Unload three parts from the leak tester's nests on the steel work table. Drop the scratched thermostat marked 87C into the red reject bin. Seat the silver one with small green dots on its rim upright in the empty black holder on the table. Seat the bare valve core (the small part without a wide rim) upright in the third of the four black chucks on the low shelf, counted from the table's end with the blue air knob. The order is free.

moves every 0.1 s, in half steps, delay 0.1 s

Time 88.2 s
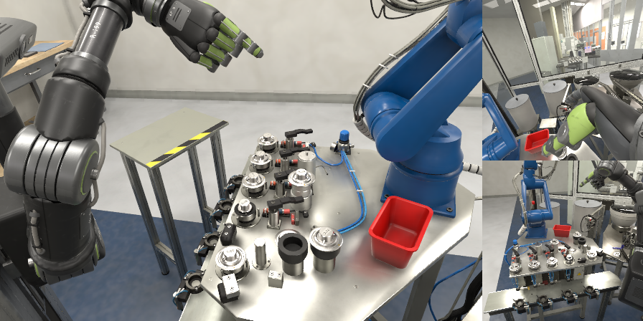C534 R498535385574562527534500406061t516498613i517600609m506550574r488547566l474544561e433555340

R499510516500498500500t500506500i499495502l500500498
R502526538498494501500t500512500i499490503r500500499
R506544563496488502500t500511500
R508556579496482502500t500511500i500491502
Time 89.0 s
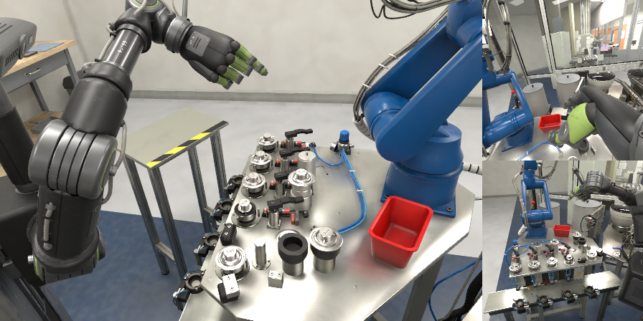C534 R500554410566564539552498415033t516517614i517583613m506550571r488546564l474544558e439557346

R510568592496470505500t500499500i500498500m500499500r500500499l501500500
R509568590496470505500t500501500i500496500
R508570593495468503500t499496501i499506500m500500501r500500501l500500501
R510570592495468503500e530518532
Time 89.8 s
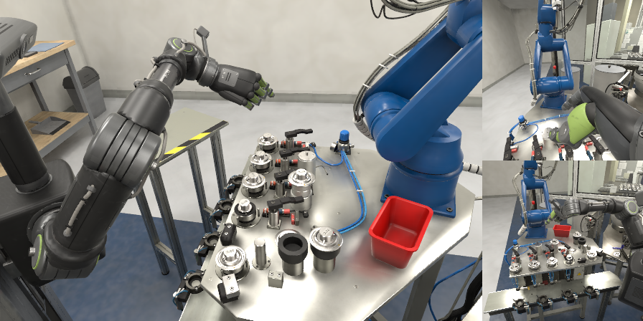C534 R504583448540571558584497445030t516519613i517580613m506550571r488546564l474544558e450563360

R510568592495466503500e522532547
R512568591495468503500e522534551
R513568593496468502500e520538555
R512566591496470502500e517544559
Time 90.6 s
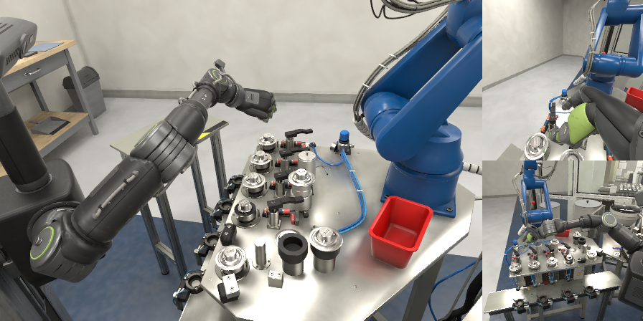C534 R508611484512576564599499483030t516519613i517580613m506550571r488546564l474544558e456578381

R509580577498478501500
R508580563497482499500
R505572545499486498500
R502560526
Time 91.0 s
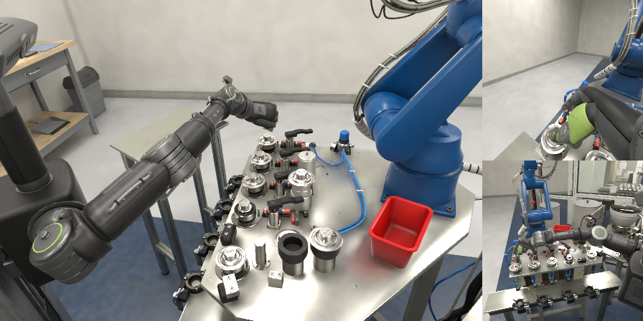C534 R509628498501578563600500498030t516519613i517580613m506550571r488546564l474544558e453593395

R503540510
R503518501
R502504499
R499498498500500500500
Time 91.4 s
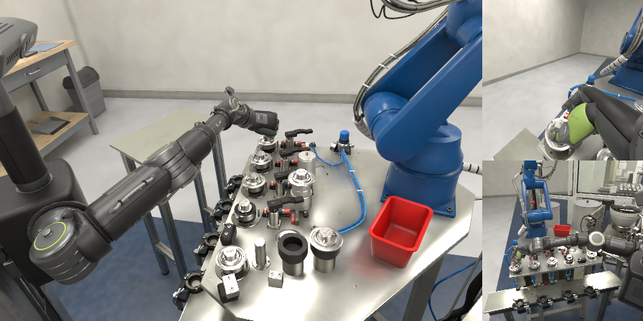C534 R510635501500578563600500500030t516519613i517580613m506550571r488546564l474544558e451600399

hold
hold
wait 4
R497496499
hold
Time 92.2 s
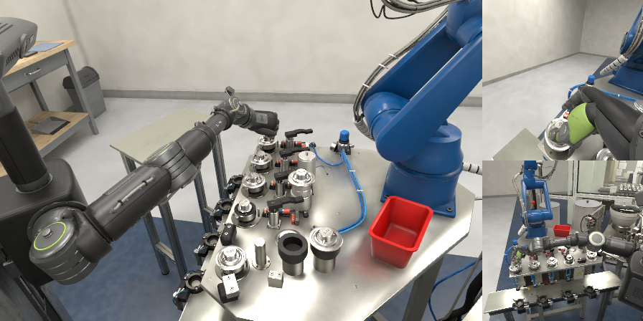C534 R510635501500578563600500500030t516519613i517580613m506550571r488546564l474544558e451600399

hold
R499502498
R498514496
R500528496
R498534496
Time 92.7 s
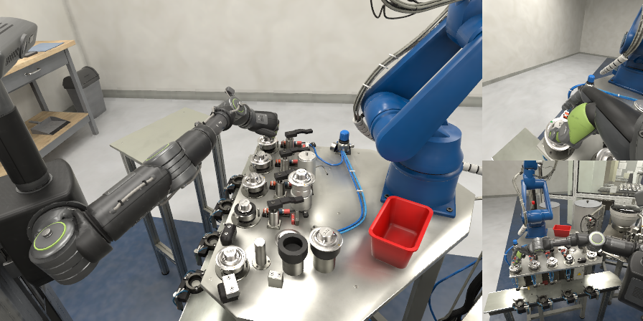C534 R510636500500578563600500500030t516519613i517580613m506550571r488546564l474544558e451600399

R497532499
R497522499
R497512499
hold
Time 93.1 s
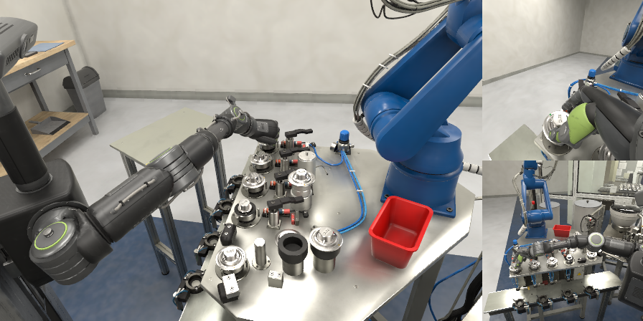C534 R510642500500578563600500500030t516519613i517580613m506550571r488546564l474544558e452602399

hold
Rt500504500i500497500
Rt500509500i501492500
Rt500513500i502488500
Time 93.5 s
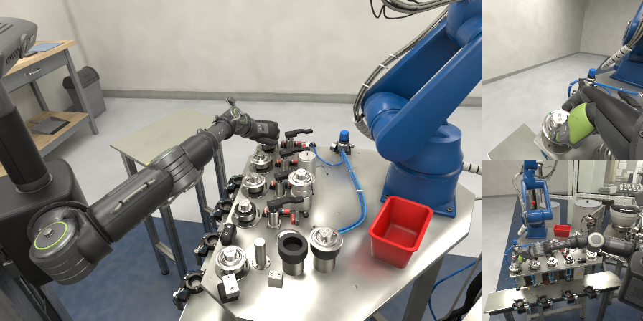C534 R510643500500578563600500500029t516520613i517579613m506550571r488546564l474544558e452602399

Rt500512500i502489499
Rt500510500
Rt501502499m500500499l500500499
Rt501506497i500492499m500500497r500500498l500500498
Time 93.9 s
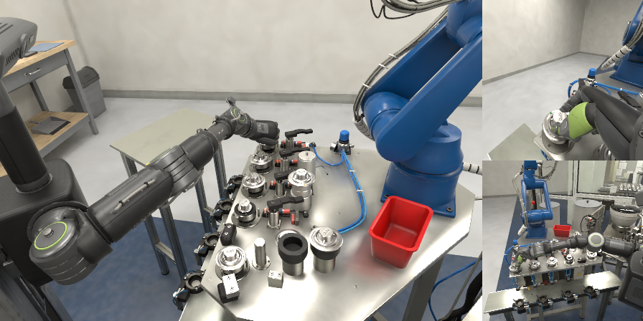C534 R510643500500578563600500500014t516530614i519569613m506550571r488546564l474544558e452602399

Rt501510496i501488498l501500498
Rm500500497r500500498l501500498
Rt502513496i502488497m500500497r500500498l501500498
Rr500500498
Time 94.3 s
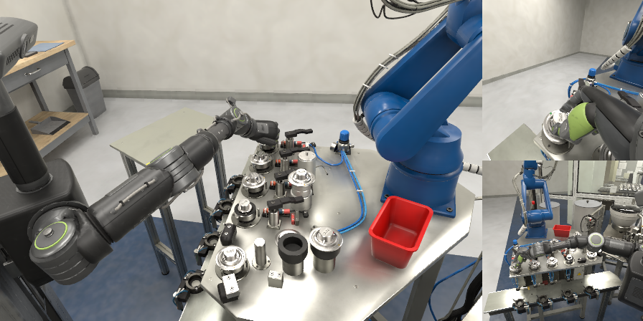C534 R510643500500578563600500500014t516529613i518568613m506550568r488546562l475544556e452602399

Ri502488498m500500497r500500498l500500498
Rr500500498l500500498
hold
R497486499m500500498r500500498l500500498
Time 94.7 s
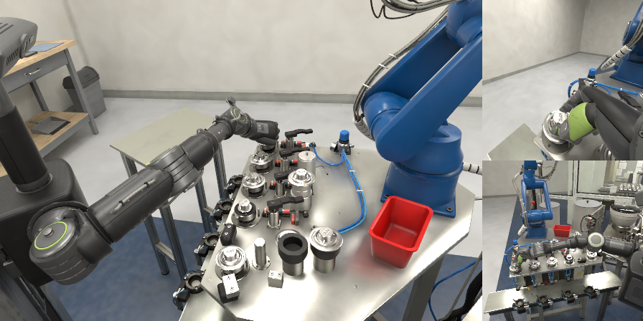C534 R510643500500578563600500500014t516529613i519567613m506550565r488546559l475544554e452602399

R497466499t502509498i500493499m500500498r500500498e502494499
R498436496500502500500m500500498r500500498e499482498
R498412492500508500500r500501498l500501499e493470499
R498400474500514500500t502512497i501492499m500500499
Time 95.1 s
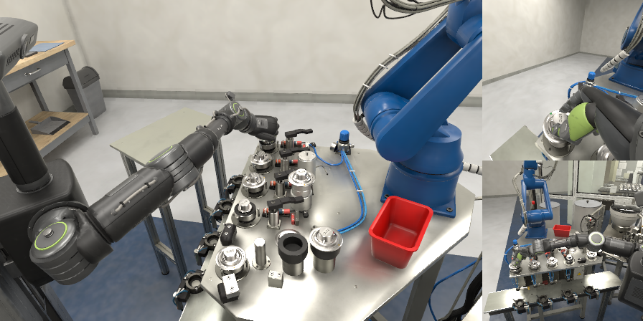C534 R510637500500578563600500499016t516527613i518567613m506550562r488546557l475544552e452600398

R496406450500520500500t502514496i501490498
R499424421500524500500t503515496i502489498r500501499
R499448399500526500500t503517495i502488497
R499472386498528501500i502487497l500501500e524438408
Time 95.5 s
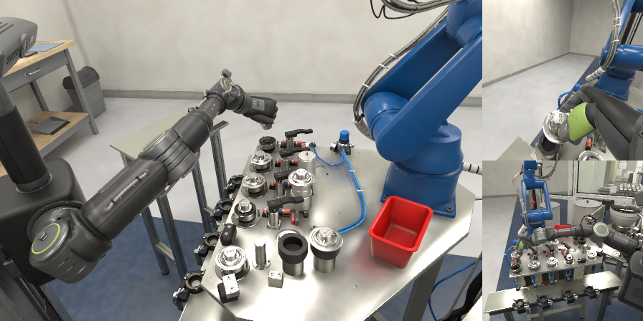C534 R510619491509577563599500486015t516528613i518568613m506550562r488548556l474545551e454587391

R499486383498530501500
R499492383498532501500
R499496381498534501500
R497496382498534501500e499472426
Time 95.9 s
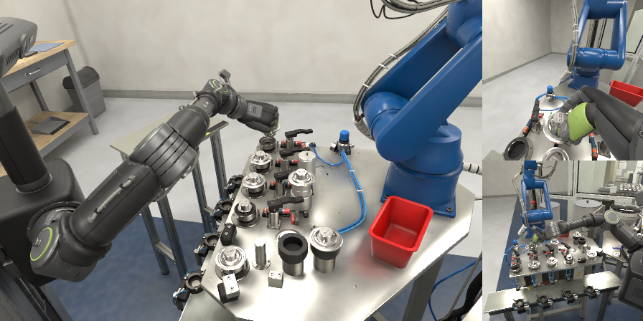C534 R510614468522577560594500466015t516528613i519568613m506550562r488548556l474546551e457575373

R498496384498534501500e500480430
R498496384498536501500e494484433
R499496383498538501500e491486435
R498496384498536501500e491490435
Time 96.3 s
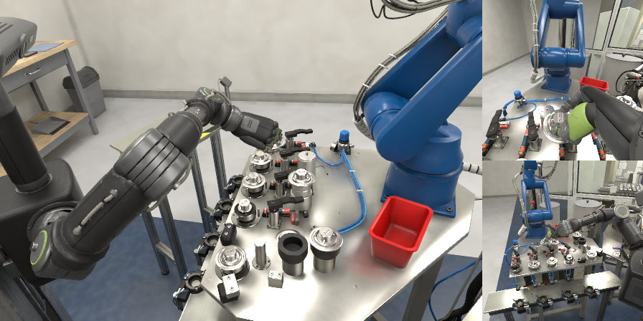C534 R511613444535577553583500445015t516528613i519568613m506550562r488548556l474546551e457570358

R499494386498536501500e490494438
R499496386498536501500e489498436
R500496385498534501500e489504436
R500496385498532501500
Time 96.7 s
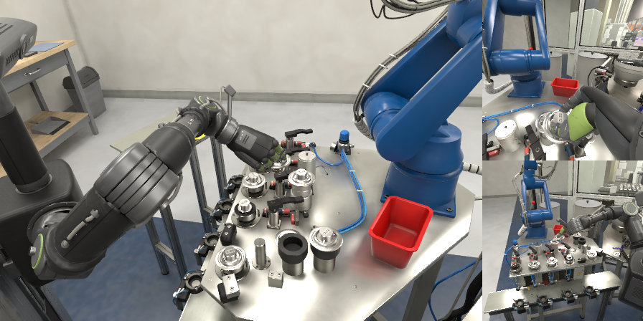C534 R511612420547577542567500426015t516528613i519568613m506550562r488548556l474546551e455569344

R499498386498532501500
R499502383498530501500
R500508385498528501500e487532428
R502522393498526501500e491542432
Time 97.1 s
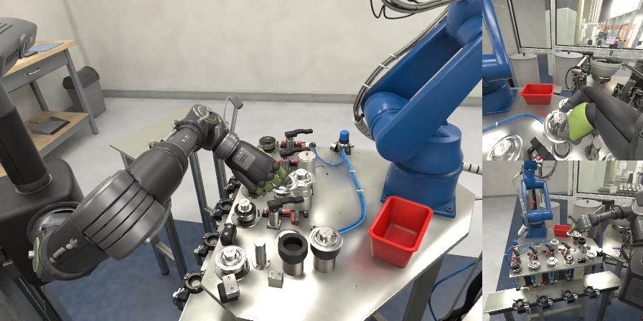C534 R512612395555577531550500413015t516528613i519568613m506550562r488548556l474546551e451571330

R504538405498522501500e499558437
R506550429498516501500e503560451
R506554456e507550469
R504542482
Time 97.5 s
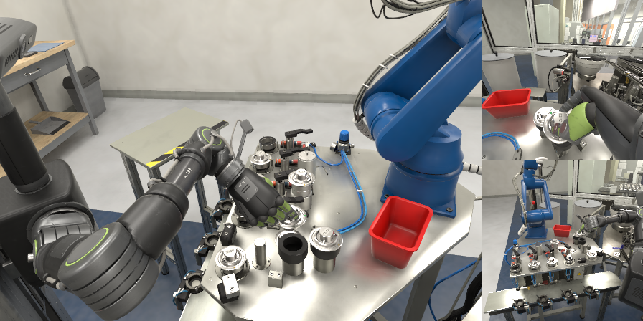C534 R513618376558578523537500407015t516528613i519568613m506550562r488548556l474546551e451582317

R502522495
hold
hold
hold
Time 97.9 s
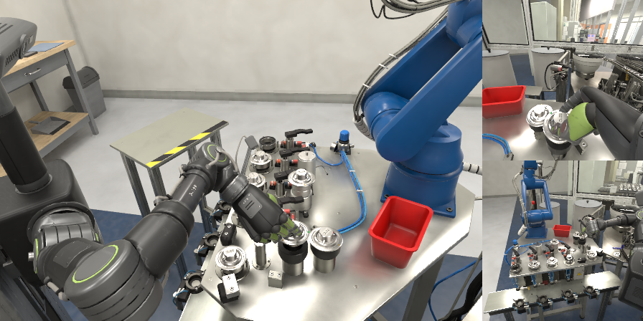C534 R514624373559578522535500406015t516528613i519568613m506550562r488548556l474546551e451586315

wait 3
R497500504
hold
R497498504
hold
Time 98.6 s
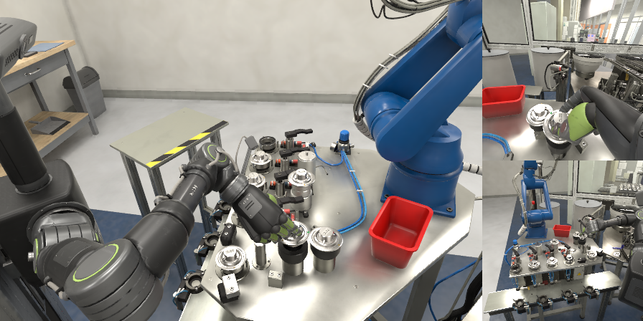C534 R514624373559578522535500406015t516528613i519568613m506550562r488548556l474546551e452586315

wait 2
R498500501
R497504499
R496508500
R496508502
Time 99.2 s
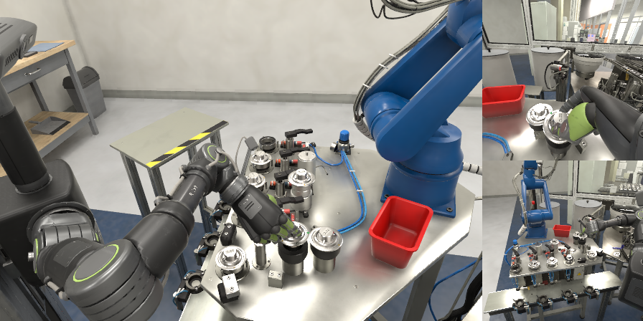C534 R514625373559578522535500406015t516528613i519568613m506550562r488548556l474546551e452586315

R498508501
R498510501t504516495
R498510501
R498510501
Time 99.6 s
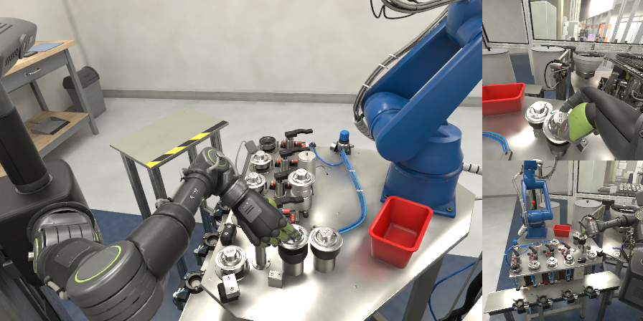C534 R514627373559578522535500407015t517528613i519568613m506550562r488548556l474546551e452586315

R498510501
R498510501
R498508501
R496508502
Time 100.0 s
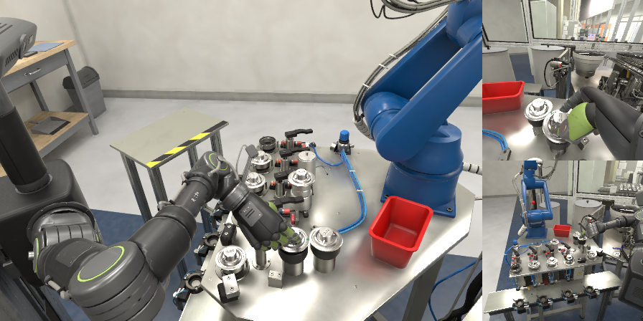C534 R514630373559578522535500406015t517528613i519568613m506550562r488548556l474546551e452587315

R496508502
R499510503t502515496i502486497
R499506503
R498502501
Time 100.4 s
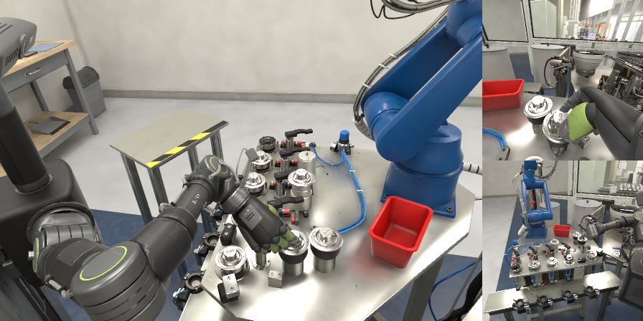C534 R514632373559578522535500406015t517528613i519568613m506550562r488548556l474546551e453587315

hold
hold
hold
Rt501508498i501493499
Rt500500499i500499500
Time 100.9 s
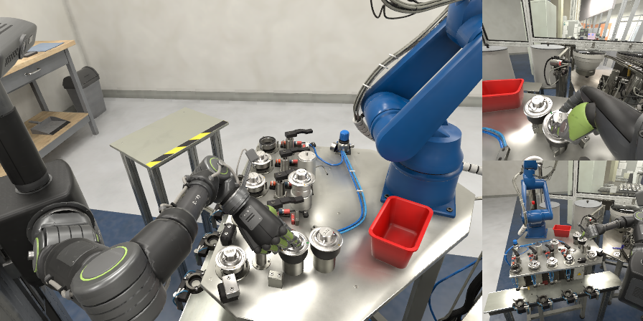C534 R514632373559578522535500406015t517528613i519568613m506550562r488548556l474546551e453587315

Rt500499500i500501500
Rt500498500i500501500
Rt500498500i499502500
Rt500498500i499503500
Rt500495500i499509500m500500503r500499502l500499502
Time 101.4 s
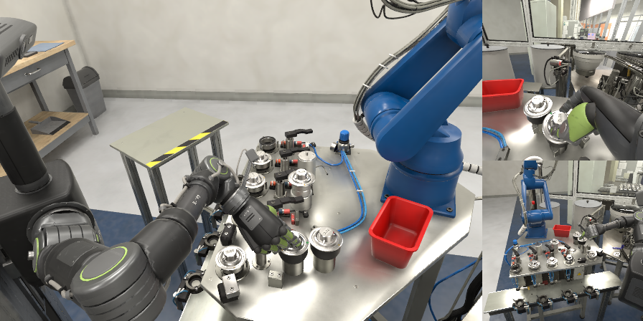C534 R514632373559578522535500406019t517525613i519569613m506550562r488548556l474546551e453587315

Rt500497500i499509500m500500504r500500503l500498503
Rm500498505r500499505l500499505
Rt499500500i499505500m500500505r500499503
Rm500500504r500500502l500500503
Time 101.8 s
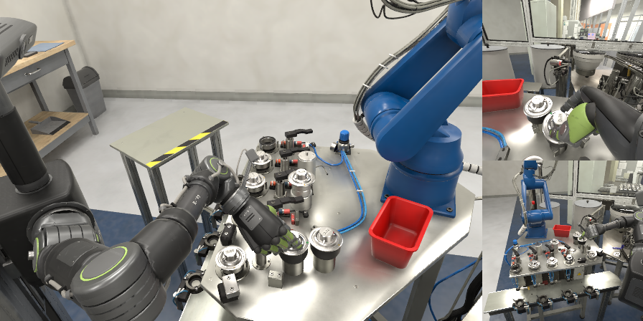C534 R514632373559578522535500406024t517522613i518575613m506549566r488547559l474544555e453587315

Rm500501503r500499503l500500502
hold
Rm500500501
Rm500500501r500500501
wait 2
R499472503t500497500i499503500
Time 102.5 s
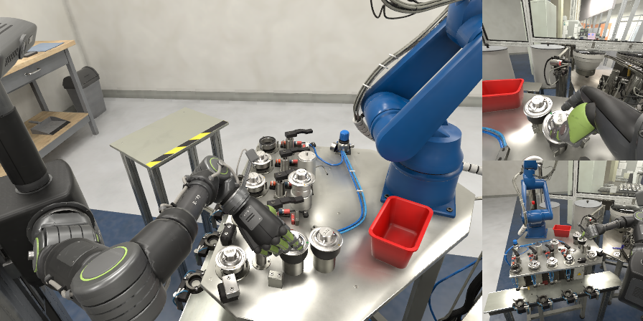C534 R514632373559578522535500406026t516522613i517578613m506550570r488546563l474544558e453587315

R496448509500498500500
R477442534497490506500
R461454563492480511500i500502500
R454476581490472515500e506460542
